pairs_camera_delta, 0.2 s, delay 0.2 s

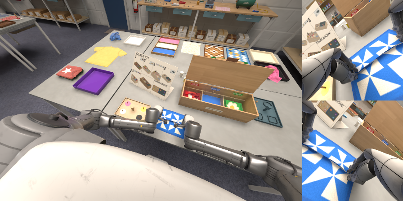R 245 182 760, 0 58 82, 37 -76 54, 0, tips 16 37 135, 26 53 135, 7 54 136, -11 52 132. L 62 123 803, 0 58 82, -37 76 -54, 0, tips 17 -39 135, 26 -56 136, 7 -55 136, -11 -51 132. Base. Head 20 54. Camera 742, 0 -58 -81

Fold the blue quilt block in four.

R: position x=+1 y=+2 z=+2 rotation rx=-0.1 ry=+0.1 rz=+0.0 grip=+1 thumb thumb_x=+3 thumb_y=+27 thumb_z=-10 index index_x=-5 index_y=-14 index_z=-6 middle middle_x=-1 middle_y=-9 middle_z=-4 ring ring_x=+0 ring_y=-1 ring_z=+0 | L: position x=+0 y=+2 z=+2 rotation rx=-0.1 ry=-0.1 rz=+0.1 thumb thumb_x=+2 thumb_y=-17 thumb_z=-5 index index_x=-3 index_y=+11 index_z=-4 middle middle_x=-1 middle_y=+7 middle_z=-2 ring ring_x=+0 ring_y=+0 ring_z=+0
